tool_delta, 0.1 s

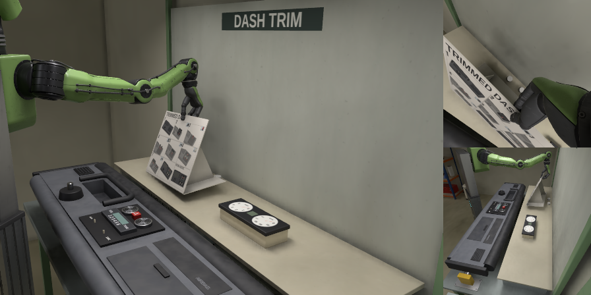R -151 358 1725, -37 80 -47, 67 58 46, 0, tips 16 37 124, 21 50 125, 6 49 123, -12 46 121. Base. Camera 1505, 0 27 96, 100 -1 0

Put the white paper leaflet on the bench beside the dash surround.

R499498498500500500500t503534481i498478489m499494497r501496498 B500500500
